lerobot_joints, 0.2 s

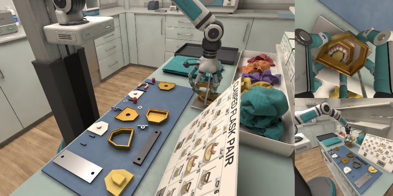R joints -1 64 67 1 50 -62, 724 9 80, -2 1 -100, 46 89 0, 85, tips 0 -51 146, 49 -16 146, 31 41 146, -30 39 146, -48 -14 146. Torso joints 730. Base. Camera 739 -759 496, -31 78 -54, 94 35 -4
{"j1.pos": -0.6, "j2.pos": 64.4, "j3.pos": 66.6, "j4.pos": 0.5, "j5.pos": 49.9, "j6.pos": -62.4, "grip.pos": 54, "thumb_x.pos": 0.0, "thumb_y.pos": -51.2, "thumb_z.pos": 146.1, "index_x.pos": 49.4, "index_y.pos": -16.2, "index_z.pos": 146.1, "middle_x.pos": 30.6, "middle_y.pos": 40.7, "middle_z.pos": 145.9, "ring_x.pos": -30.5, "ring_y.pos": 39.5, "ring_z.pos": 146.1, "little_x.pos": -48.3, "little_y.pos": -14.0, "little_z.pos": 146.0, "t1.pos": 730.0, "forward.pos": 0.0, "left.pos": 0.0, "turn_left.pos": 0.0}

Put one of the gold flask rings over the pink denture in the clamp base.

{"j1.pos": -0.3, "j2.pos": 68.9, "j3.pos": 58.0, "j4.pos": 0.2, "j5.pos": 53.6, "j6.pos": -62.3, "grip.pos": 44, "thumb_x.pos": 0.0, "thumb_y.pos": -28.7, "thumb_z.pos": 140.3, "index_x.pos": 18.3, "index_y.pos": -6.2, "index_z.pos": 136.1, "middle_x.pos": 6.6, "middle_y.pos": 17.6, "middle_z.pos": 135.9, "ring_x.pos": -0.6, "ring_y.pos": 28.3, "ring_z.pos": 137.1, "little_x.pos": -16.3, "little_y.pos": -22.8, "little_z.pos": 137.0, "t1.pos": 730.2, "forward.pos": 0.0, "left.pos": 0.0, "turn_left.pos": 0.0}
